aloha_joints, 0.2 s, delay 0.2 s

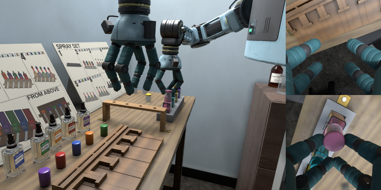R joints 54 56 -68 131 -111 96 -124, 348 -172 110, 0 0 -100, 97 25 0, 21, tips 19 -17 130, 19 20 131, -19 5 131, -19 -6 131. L joints 84 56 -80 117 -90 97 -64, 421 196 206, 0 0 -100, -57 -82 0, 32, tips 19 24 131, 19 -24 131, -19 -24 131, -19 24 131. Torso joints 696. Base. Camera 349 613 301, 11 -96 -27, -99 -13 4
[1.474, 0.972, -1.388, 2.044, -1.575, 1.685, -1.115, 0.29, 0.019, 0.024, 0.131, 0.019, -0.024, 0.131, -0.019, -0.024, 0.131, -0.019, 0.024, 0.131, 0.944, 0.977, -1.192, 2.287, -1.930, 1.673, -2.171, 0.19, 0.019, -0.017, 0.130, 0.019, 0.020, 0.131, -0.019, 0.005, 0.131, -0.019, -0.006, 0.131, 0.696, 0.000, 0.000, 0.000]

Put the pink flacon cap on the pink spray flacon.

[1.474, 0.972, -1.388, 2.045, -1.575, 1.685, -1.115, 0.29, 0.019, 0.024, 0.131, 0.019, -0.024, 0.131, -0.019, -0.023, 0.131, -0.019, 0.024, 0.131, 0.943, 0.977, -1.193, 2.287, -1.932, 1.672, -2.171, 0.40, 0.019, -0.031, 0.131, 0.019, 0.033, 0.131, -0.019, 0.025, 0.131, -0.019, -0.025, 0.130, 0.696, 0.000, 0.000, 0.000]
